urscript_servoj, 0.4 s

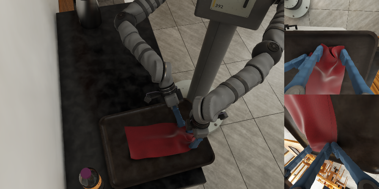R joints 67 35 -71 91 -123 68 94, 643 -59 926, 33 51 -79, -78 -32 -53, 0. L joints 85 -8 -83 26 -133 107 115, 691 0 925, 0 -1 -100, 90 43 0, 50. Camera 1115 -63 1865, -50 -18 -85, -34 94 0
servoj([1.1694, 0.6187, -1.2368, 1.5956, -2.1517, 1.1927, 1.6402]) # right
rq_move(255) # right
servoj([1.4791, -0.1368, -1.4533, 0.4537, -2.3163, 1.8700, 2.0053]) # left
rq_move(151) # left

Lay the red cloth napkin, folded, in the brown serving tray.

servoj([1.1580, 0.6596, -1.2265, 1.6066, -2.1258, 1.1895, 1.6059]) # right
servoj([1.4713, -0.1421, -1.4571, 0.4469, -2.3213, 1.8598, 2.0081]) # left
